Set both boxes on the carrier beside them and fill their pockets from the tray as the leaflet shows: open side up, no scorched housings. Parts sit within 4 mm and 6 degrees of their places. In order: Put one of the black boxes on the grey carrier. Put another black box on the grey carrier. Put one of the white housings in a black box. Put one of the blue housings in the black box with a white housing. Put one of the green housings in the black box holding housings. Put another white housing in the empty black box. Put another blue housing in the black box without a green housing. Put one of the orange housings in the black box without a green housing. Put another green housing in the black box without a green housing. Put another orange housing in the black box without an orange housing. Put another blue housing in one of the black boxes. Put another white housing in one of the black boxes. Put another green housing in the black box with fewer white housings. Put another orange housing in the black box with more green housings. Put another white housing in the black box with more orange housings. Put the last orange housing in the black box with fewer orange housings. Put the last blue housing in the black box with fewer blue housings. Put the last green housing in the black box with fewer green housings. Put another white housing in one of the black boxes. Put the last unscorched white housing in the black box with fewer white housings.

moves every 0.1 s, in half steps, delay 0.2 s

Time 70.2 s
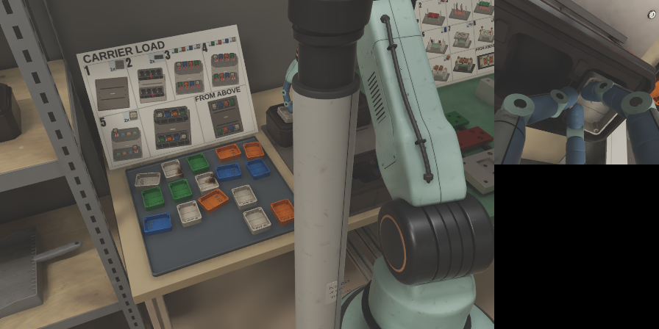C542 R532670489487599495408486464008t500493645i513505647m487506647e551568416

hold
hold
Rt500508495i484493490m516492490
Rt500501498i491497495m509496495
Rt500493501i499501499m501501499
Rt500491502i502503500m498503500
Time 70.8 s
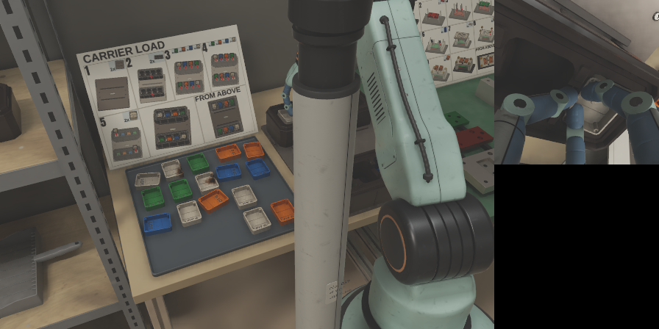C542 R532673489487599495408486464008t500492645i513505647m487506647e551568417

Rt500492502i502504500m498504500
Ri503504500
R500494500i501502500
R500482500i501500500
R493466487
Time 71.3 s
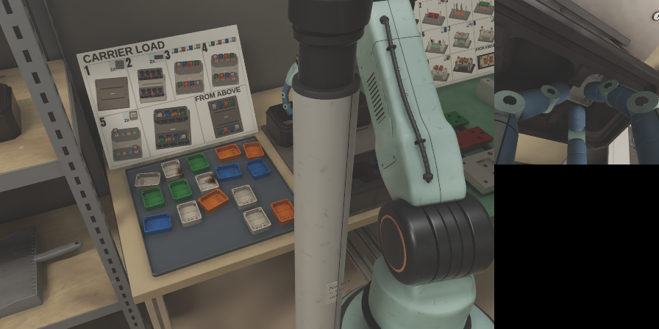C542 R532673489487599495408487464019t500484646i515509646m485509646e551568416

R481454462i500499500
R465458436501500493500t500501499m500499500
R451480415505500483500
R440498404508498477500t500501500
R437504401508498477500
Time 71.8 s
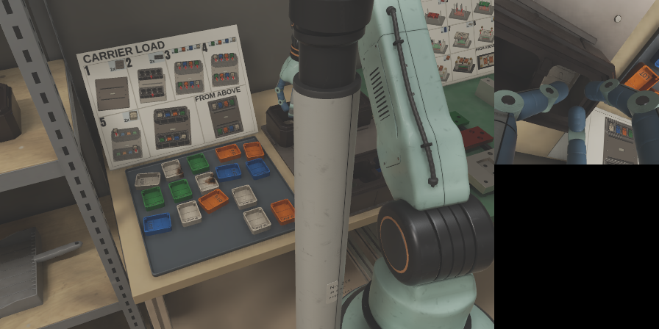C542 R528664481489599496407488464020t500482647i515509646m485509646e549560409

R441512405507498479500
R447526411507498479500
R456540430505498483500
R471552455503498491500
R485550478
